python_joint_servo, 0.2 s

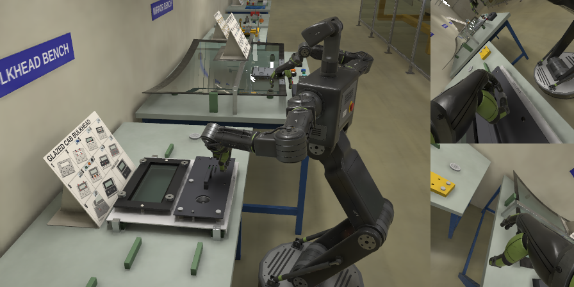R joints 84 99 -70 123 89 -65 16, 378 -397 198, 0 0 -100, 98 18 0, 81, tips 15 -1 125, 24 94 126, 7 95 125, -10 40 66, -21 40 59. L joints 83 109 -91 118 126 -67 -76, 264 384 100, 2 -4 -100, -26 96 -4, 6, tips 18 -32 106, 18 -61 108, 6 -45 62, -10 -43 56, -22 -42 51. Torso joints 426. Base. Camera -417 1529 846, 48 -76 -43, -85 -53 -1
right.servo_j([1.469, 1.729, -1.230, 2.154, 1.546, -1.134, 0.284])
right.gripper.move(0.081)
right.move_thumb(0.015, -0.001, 0.125)
right.move_index(0.024, 0.094, 0.126)
right.move_middle(0.007, 0.095, 0.125)
right.move_ring(-0.010, 0.040, 0.066)
right.move_little(-0.021, 0.040, 0.059)
left.servo_j([1.444, 1.897, -1.596, 2.066, 2.207, -1.173, -1.323])
left.gripper.move(0.006)
left.move_thumb(0.018, -0.032, 0.106)
left.move_index(0.018, -0.061, 0.108)
left.move_middle(0.006, -0.045, 0.062)
left.move_ring(-0.010, -0.043, 0.056)
left.move_little(-0.022, -0.042, 0.051)
torso.move(0.426)
base.move(0.000, 0.000, 0.000)

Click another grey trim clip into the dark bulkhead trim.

right.servo_j([1.470, 1.728, -1.229, 2.153, 1.546, -1.137, 0.284])
right.move_thumb(0.015, -0.002, 0.125)
right.move_middle(0.007, 0.094, 0.125)
left.servo_j([1.447, 1.930, -1.598, 1.951, 2.247, -1.336, -1.512])
left.gripper.move(0.000)
left.move_thumb(0.018, -0.037, 0.104)
left.move_index(0.019, -0.054, 0.105)
left.move_middle(0.006, -0.044, 0.063)
left.move_ring(-0.010, -0.044, 0.056)
left.move_little(-0.021, -0.041, 0.052)
